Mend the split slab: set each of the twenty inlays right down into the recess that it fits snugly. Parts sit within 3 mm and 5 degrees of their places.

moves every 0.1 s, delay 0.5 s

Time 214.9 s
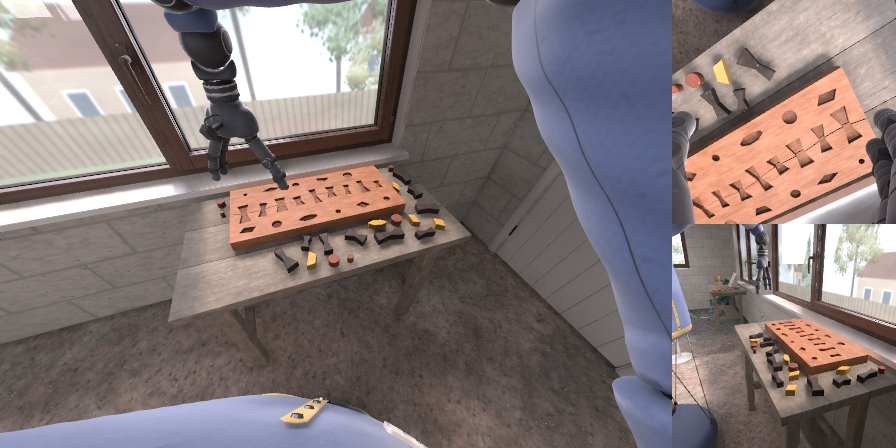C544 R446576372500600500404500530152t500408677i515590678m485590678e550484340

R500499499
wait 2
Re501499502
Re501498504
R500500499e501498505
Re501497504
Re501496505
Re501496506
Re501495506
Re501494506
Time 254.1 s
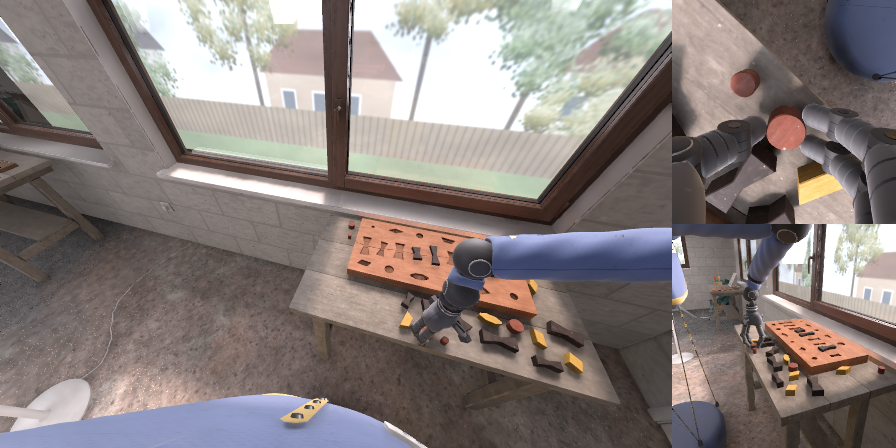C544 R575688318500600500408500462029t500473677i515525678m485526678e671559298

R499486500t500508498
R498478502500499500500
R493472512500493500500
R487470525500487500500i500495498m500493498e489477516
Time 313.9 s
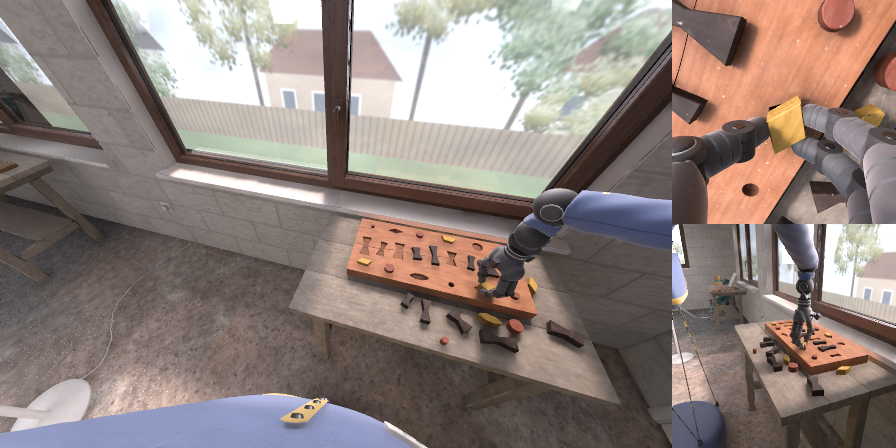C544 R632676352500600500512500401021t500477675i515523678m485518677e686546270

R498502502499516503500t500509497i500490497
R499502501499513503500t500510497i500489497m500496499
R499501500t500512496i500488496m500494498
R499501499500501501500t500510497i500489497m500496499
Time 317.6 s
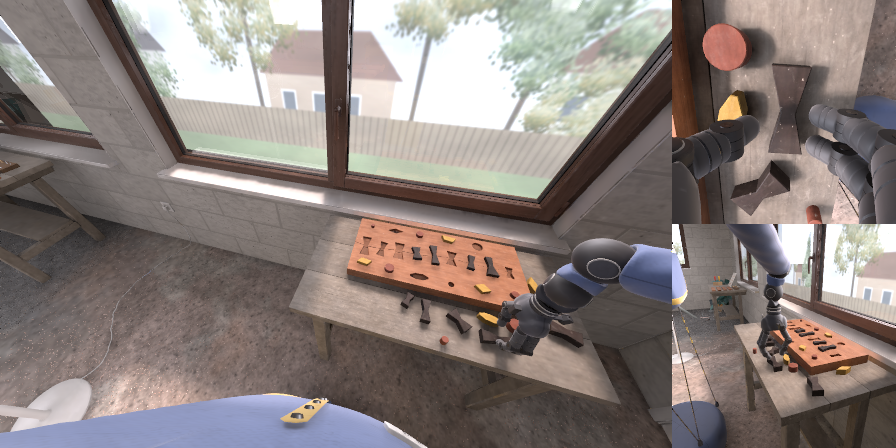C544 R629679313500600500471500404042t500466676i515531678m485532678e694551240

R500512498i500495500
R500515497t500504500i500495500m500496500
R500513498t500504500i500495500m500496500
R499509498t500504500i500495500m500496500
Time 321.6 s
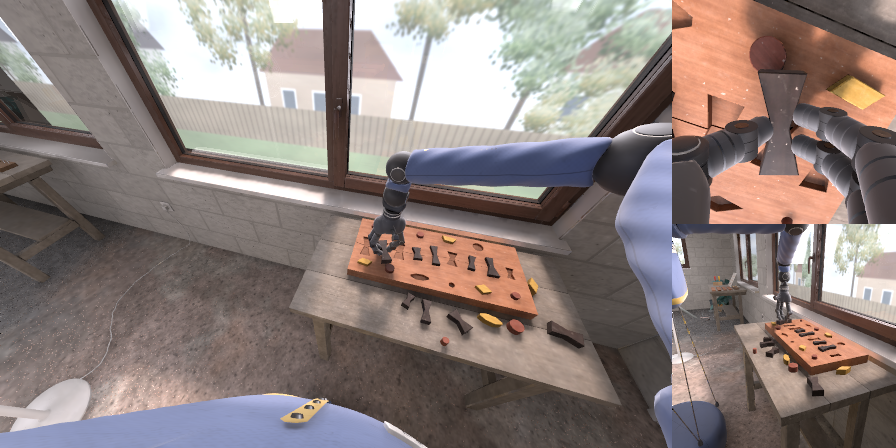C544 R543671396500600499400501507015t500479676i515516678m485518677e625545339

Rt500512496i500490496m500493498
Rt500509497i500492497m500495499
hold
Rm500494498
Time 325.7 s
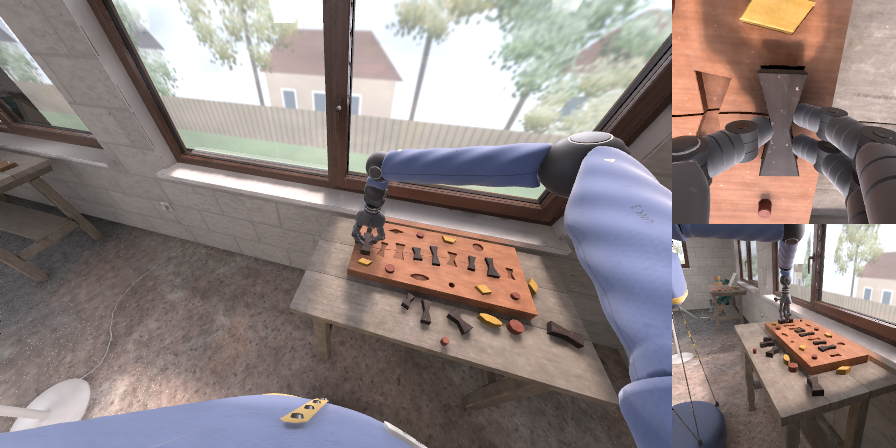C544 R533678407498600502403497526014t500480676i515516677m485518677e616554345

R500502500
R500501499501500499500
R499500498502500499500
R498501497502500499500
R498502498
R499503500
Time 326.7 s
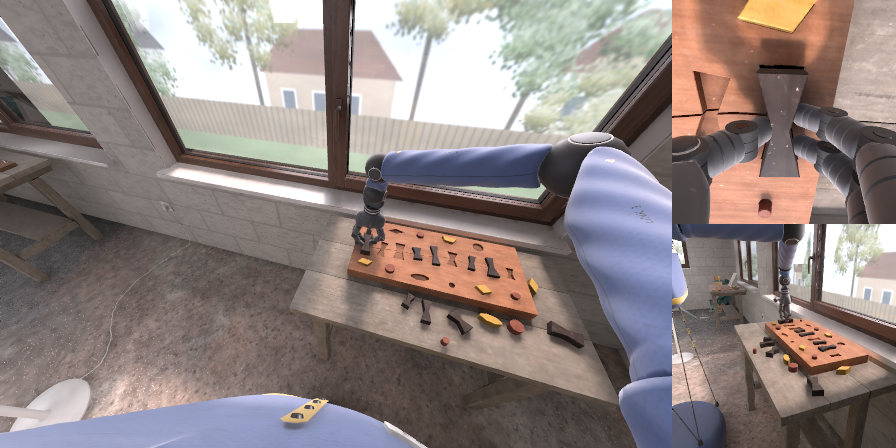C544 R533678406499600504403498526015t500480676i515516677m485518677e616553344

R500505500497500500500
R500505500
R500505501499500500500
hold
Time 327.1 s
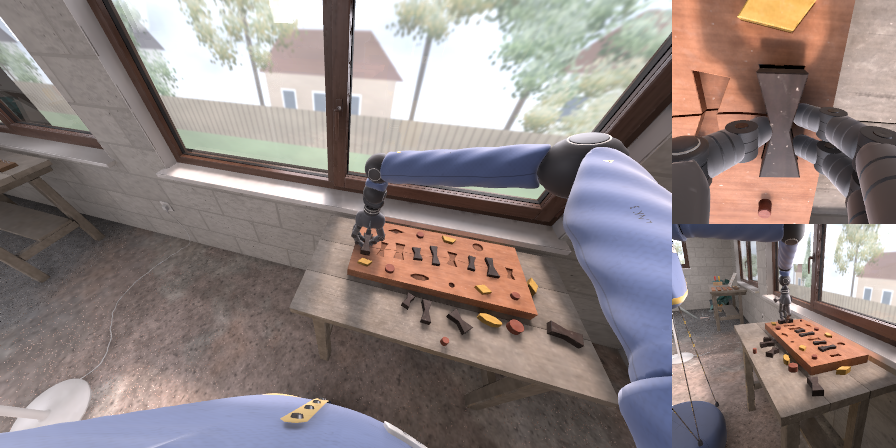C544 R533679406499600504403498526015t500480676i515516677m485518677e616554345

hold
hold
hold
R500502500
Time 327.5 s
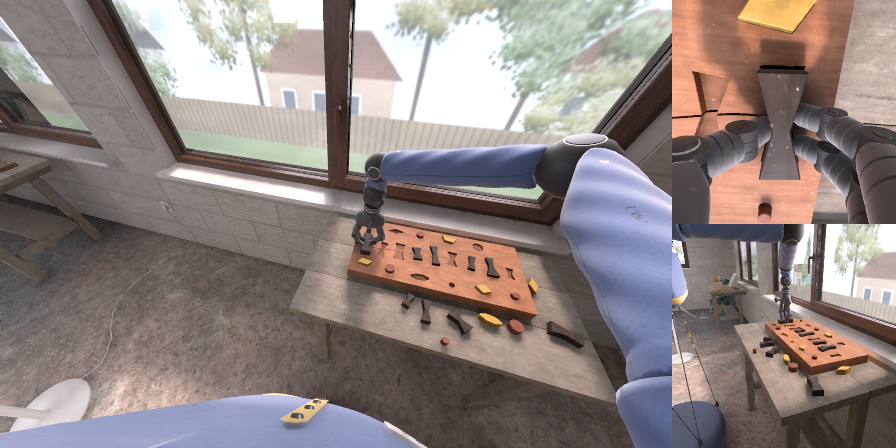C544 R533679407498600501403498526015t500480676i515516677m485518677e615554345

R499501500501500500500
R499500498502500499500
R499500498502500499500
R499501499
R499502499
R500503500
R500504499
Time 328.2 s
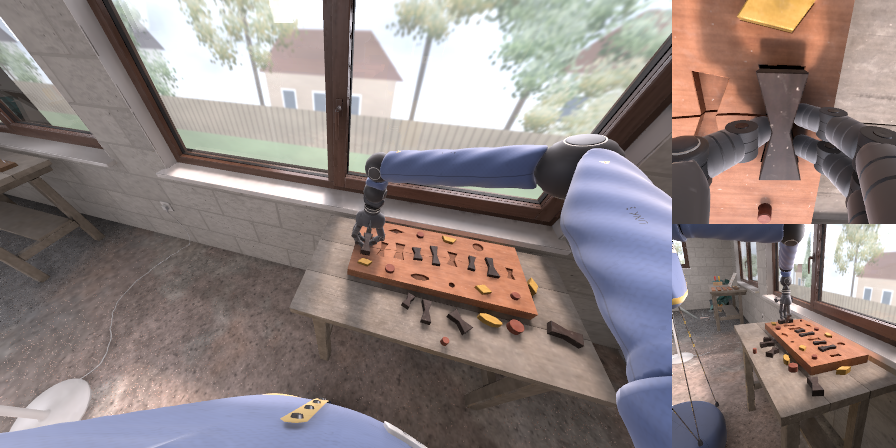C544 R533679406498600502404498526015t500480676i515516677m485518677e615554345

R499504498
R499505498498500500500
R500505499497500500500
R500505501497500500500
hold
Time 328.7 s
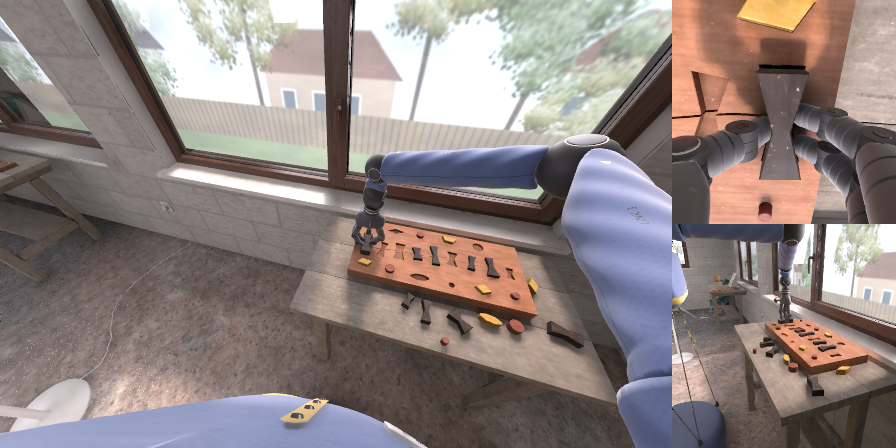C544 R533679406499600503404498526015t500480676i515516677m485518677e615555345

hold
hold
R500503501
R500502500
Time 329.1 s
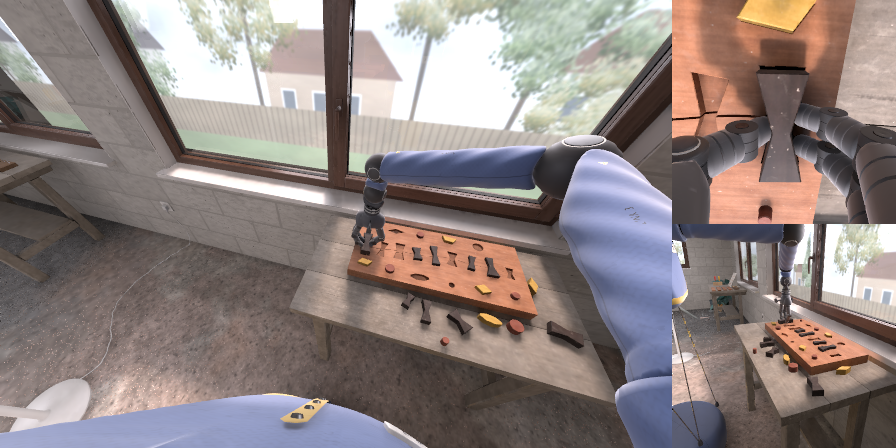C544 R533680407498600500404498527014t500480675i515516677m485518677e614555345

R499501499502500500500
R499501498503500499500
hold
R499502499
R499503500
hold
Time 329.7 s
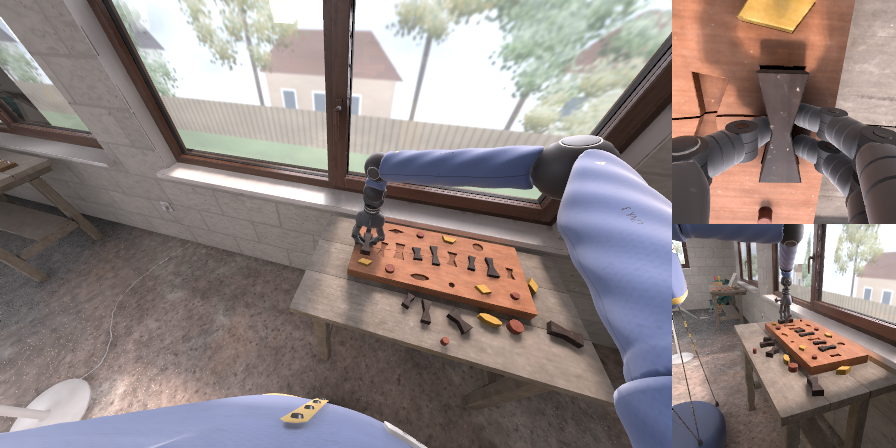C544 R533680407498600499404499526015t500480676i515516677m485518677e614555346

R499504499
R499504498499500500500
R499505499497500501500
R499506500497500501500
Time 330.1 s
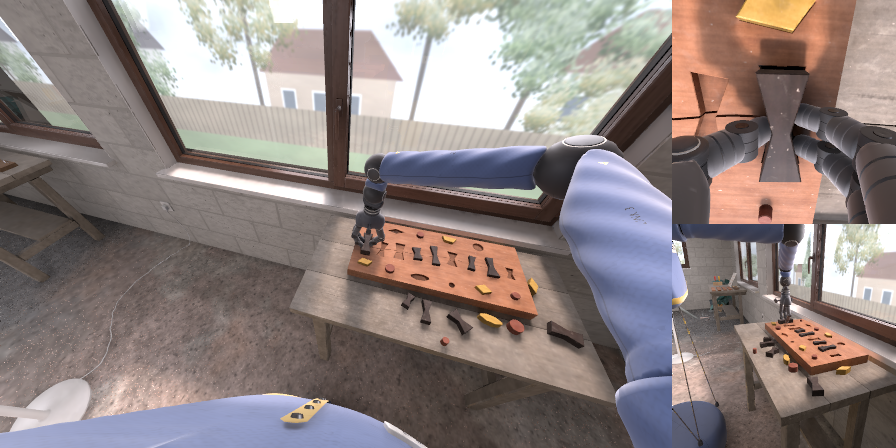C544 R533680406499600502404499527015t500480676i515516677m485519677e615555345

R499505501
hold
R500505501
hold
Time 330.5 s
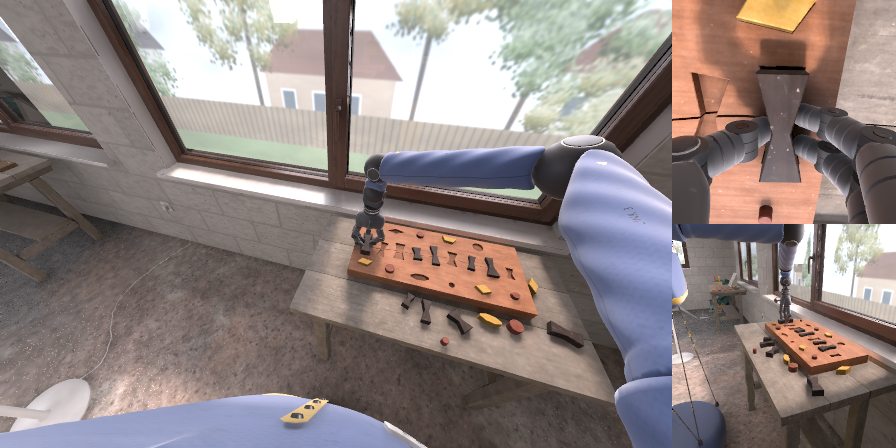C544 R533680406498600500404498527014t500480675i515516677m485519677e614555345

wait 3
R499503500
R499502499502500500500
R499500498503500499500
R499501498
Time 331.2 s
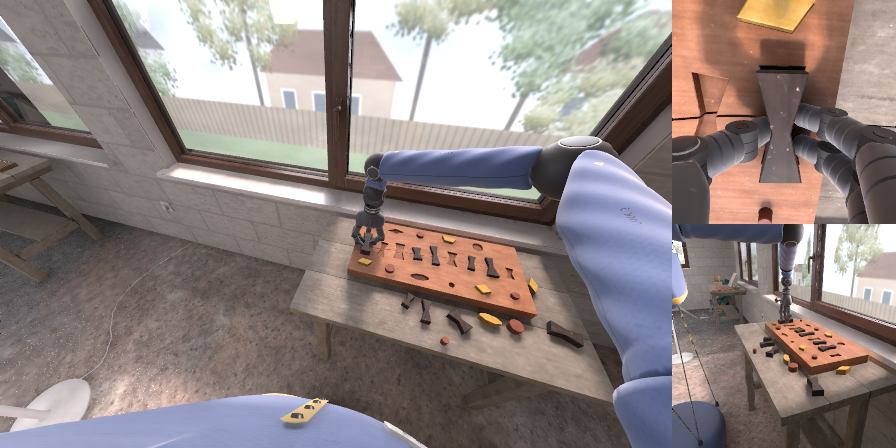C544 R533680407498600499404499527014t500480675i515516677m485518677e614556346

R499502500
R499503501
R499504500
R499505499
R499506499499500501500
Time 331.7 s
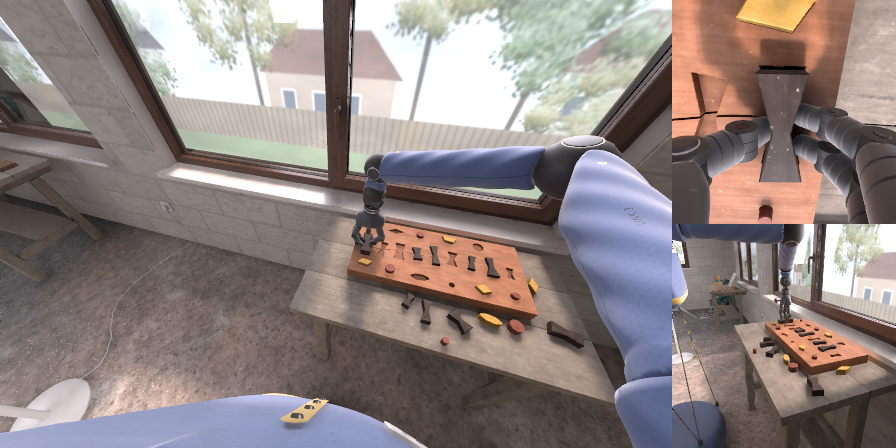C544 R533680406499600501404499527015t500480675i515516677m485519677e614555345

R499506500497500501500
R499499500500500500500
hold
hold
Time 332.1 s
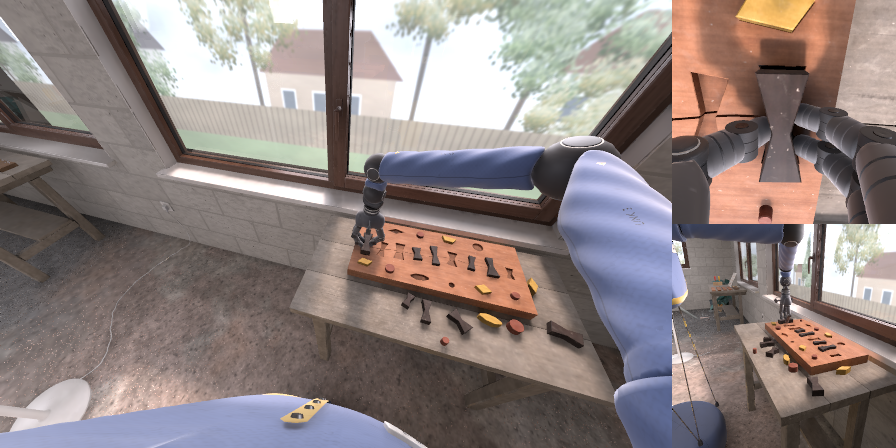C544 R533680407499600501404499527015t500480675i515516677m485519677e614555345

hold
hold
R499498499
R499497499
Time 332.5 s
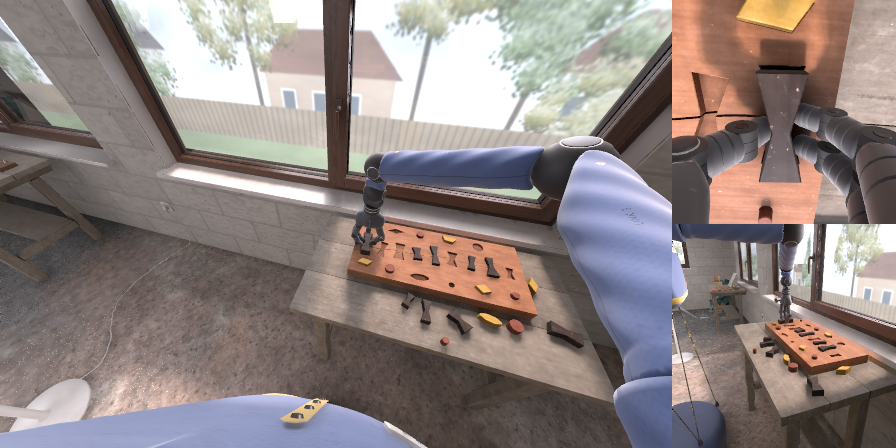C544 R533680406499600500404499527015t500480676i515516677m485518677e614555345

R498497498t500511496i500491497m500492497
R498497497t500509497i500492498m500493498
hold
R499498498
Ri500492497
hold
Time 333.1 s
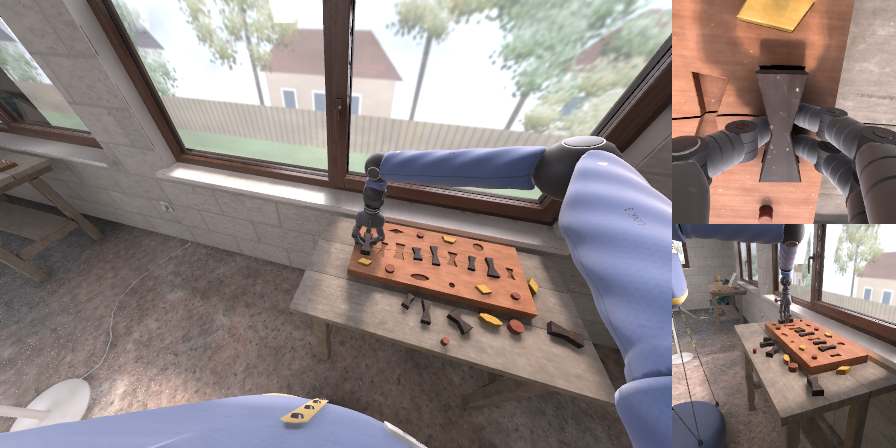C544 R533680406498600500404498527015t500480676i515516678m485519678e615555345

hold
hold
hold
R499500499
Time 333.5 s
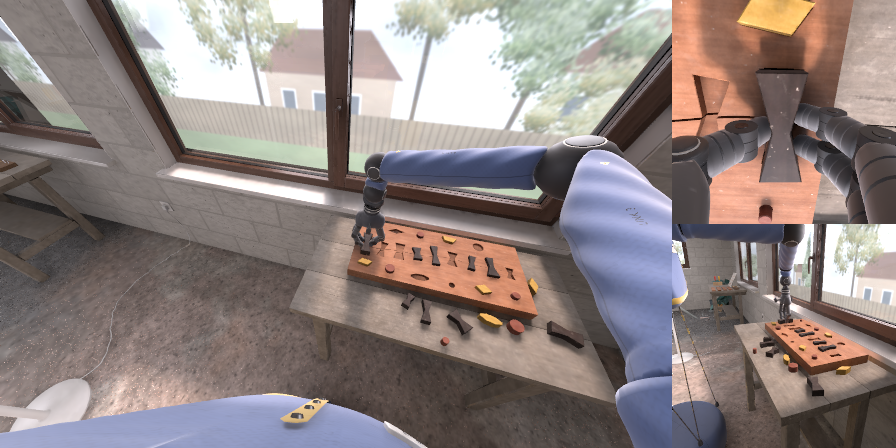C544 R533679405498600501404498527015t500480676i515516678m485519678e615555345

hold
hold
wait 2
R499500499
R499501499
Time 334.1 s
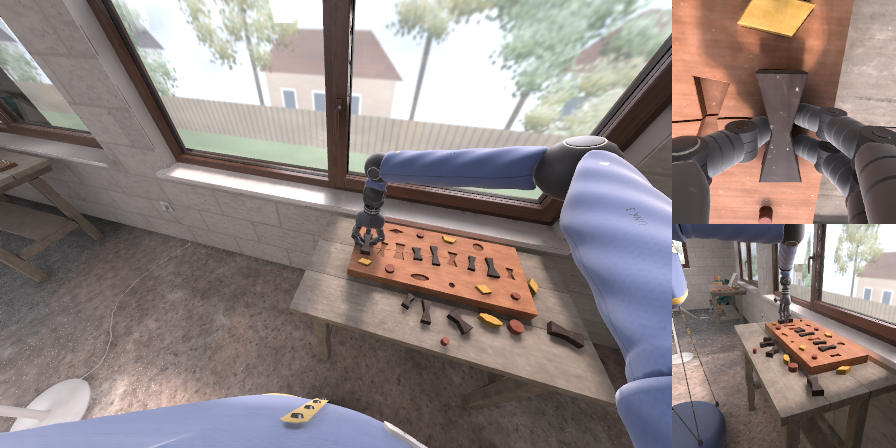C544 R533679405498600501404498527015t500479676i515516678m485519678e615555345

R499501500
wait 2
Rt500507498i500494498m500494498
R499499499t500503499i500498499m500498499
Rt500499500i500501500m500501500
Rt500498500i500502500m500502500
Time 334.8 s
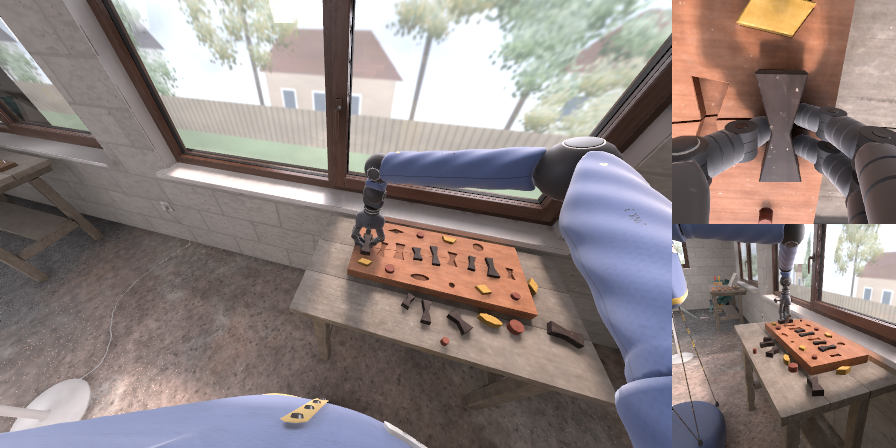C544 R533680405499600500404498527015t500479676i515516678m485519678e615556345

R499498499t500496500i500503500m500503500
Rt500495500i500504500m500504500
R500495499t500494500i500508500m500505500
R500493500t500498500i500506500
Rt500499501
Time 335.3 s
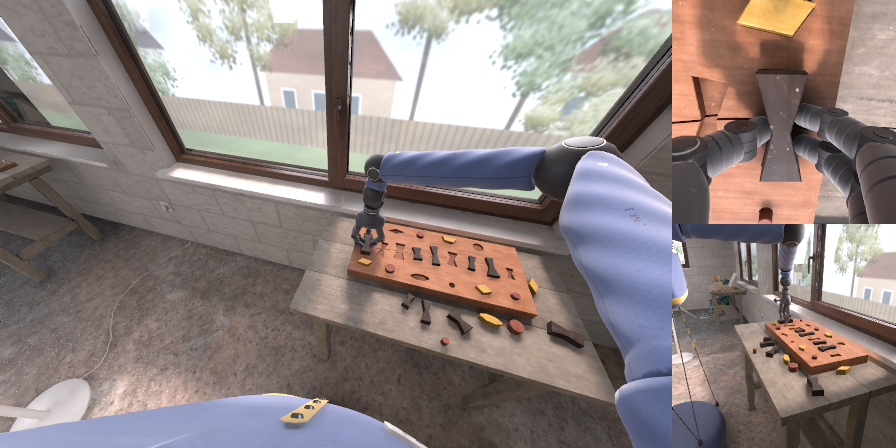C544 R533680405499600500404498527018t500478676i515518678m485520678e615556345

R499498499
hold
hold
R500493497t500496500i500504500m500504500
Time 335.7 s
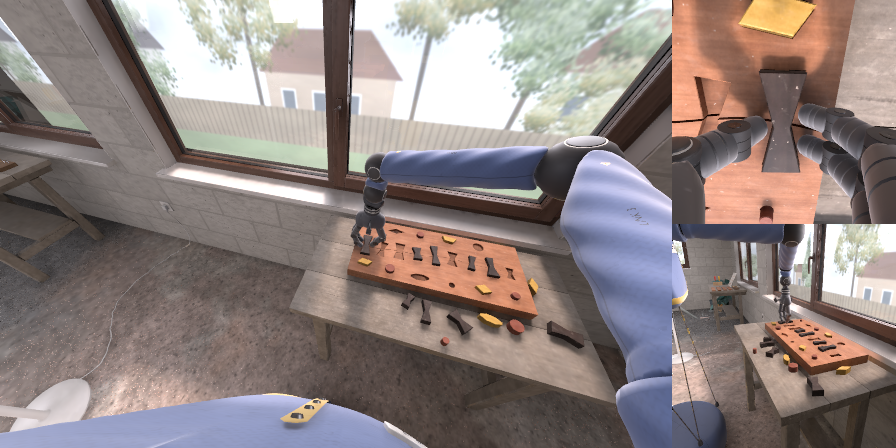C544 R533678405498600501404498527030t500472676i515525678m485525678e615555344

R503488491500502500500
R511488478500505499500i500504500e513476494
R519491464500507499500e523476488
R525494453500509500500e538492479
R529499445499511500500e545504474
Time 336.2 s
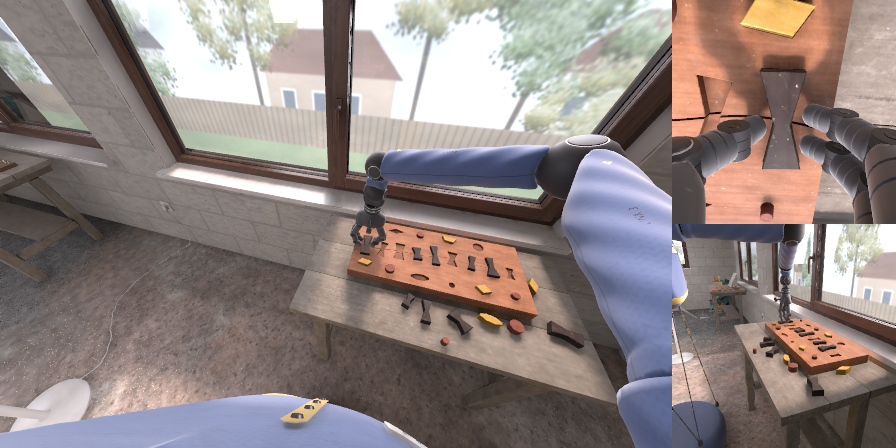C544 R533678405498600501404498527031t500472677i515526678m485526678e615555344

R530501441499512500500e544504472
R530502440499512499500
R530503439499511499500
R529505441499511499500
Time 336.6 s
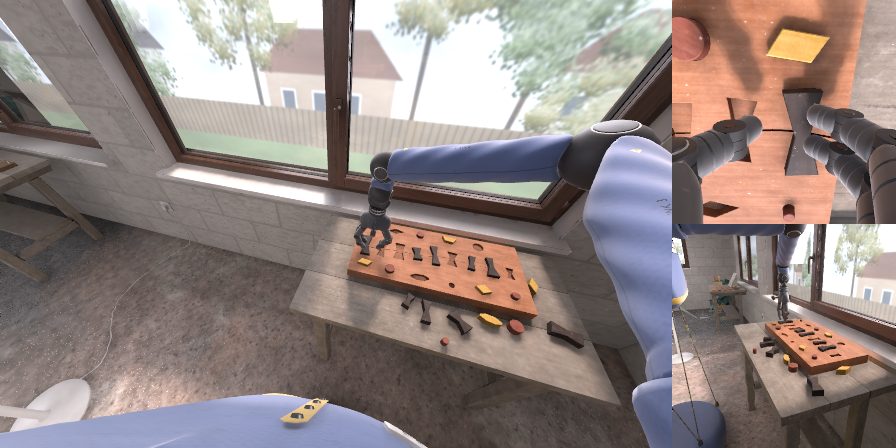C544 R539674394500600501406499535039t500469677i515530678m485530678e628547338

R527510450499510500500e533509470
R523515460499508500500
R515511475499505499500
R506506488
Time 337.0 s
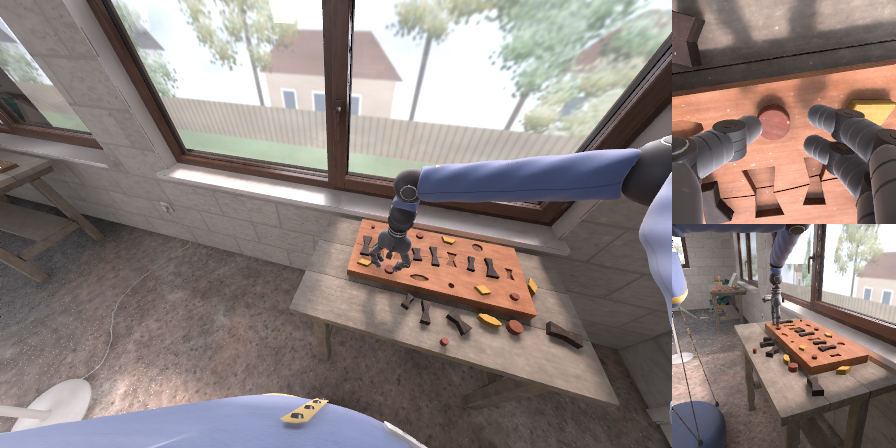C544 R551675371500600502413499549039t500469677i515530678m485530678e641549329

R501502496
R499500498499500500500
hold
hold
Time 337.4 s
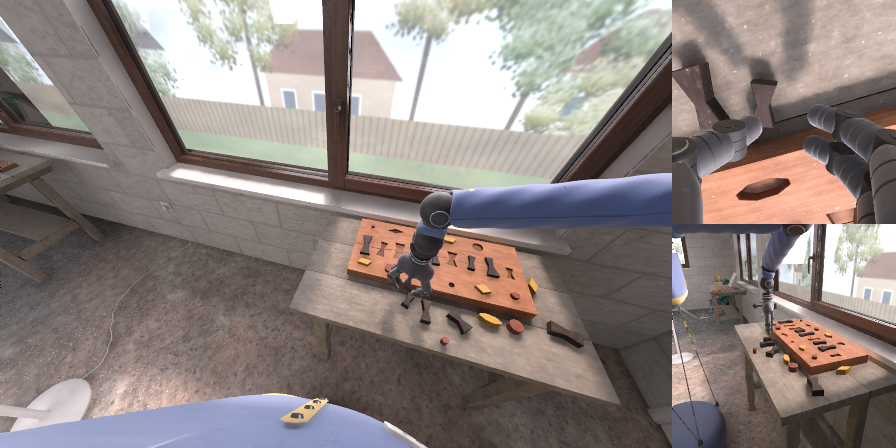C544 R564679348500600502422499562039t500469677i515530678m485530678e657552315

R499504501t500505500i500495500m500496500
R498510502t500506500m500495500
R498514501t500506500i500495500m500495500
R499514500t500506500i500495500m500495500
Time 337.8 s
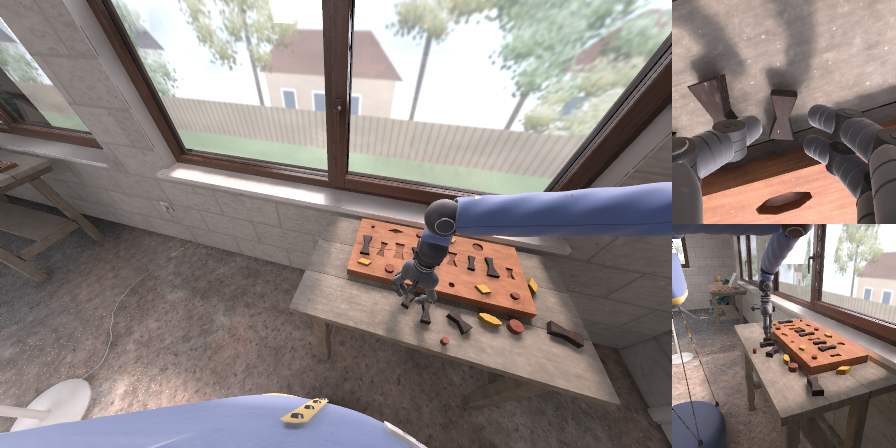C544 R565681346501600501422500563039t500469677i515530678m485530678e658553314

R499509500t500506500i500495500m500495500
R498504500t500506500i500495500m500495500
R498502500t500506500i500494500m500495500
R498500499t500506500i500495500m500495500
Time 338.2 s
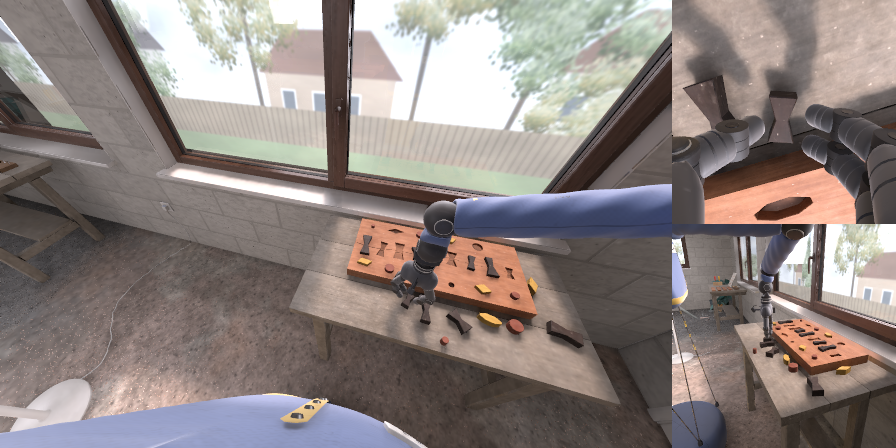C544 R565684347501600500422500563030t500473677i515526678m485526678e657556315

Rt500501500i500498500m500499500
R499500499t500506497i500496498m500496498
Rt500511495i500492497m500492497
R499499499t500515493i500489495m500488495
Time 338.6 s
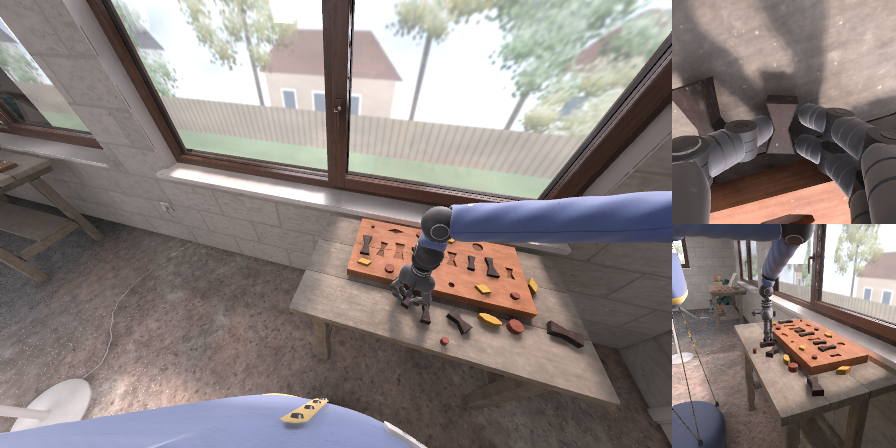C544 R565688347501600500422500563019t500479677i515521678m485521678e657558315

R499497499i500489496m500489496
R499494500i500489496m500488496
R500487500e503489498
R503478501
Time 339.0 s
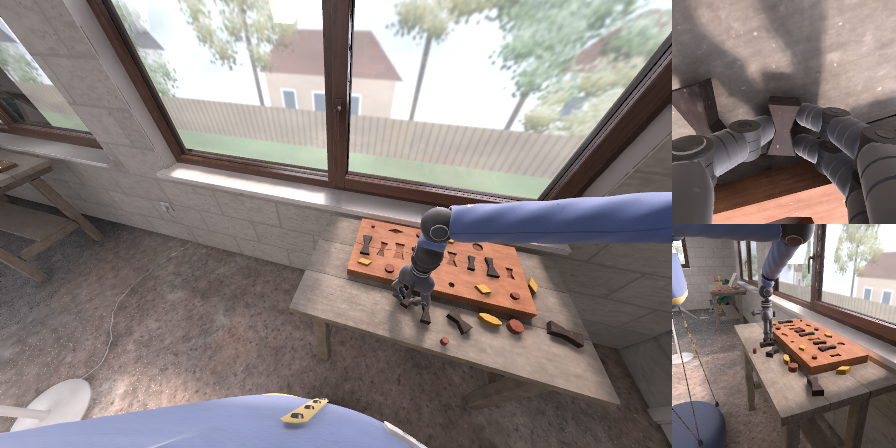C544 R565688347501600501422500563015t500481677i515519679m485520678e657559315

R516466505500498500500
R531460508499497500500
R548470512500496500500e531477463
R559485514500495500500e530485460
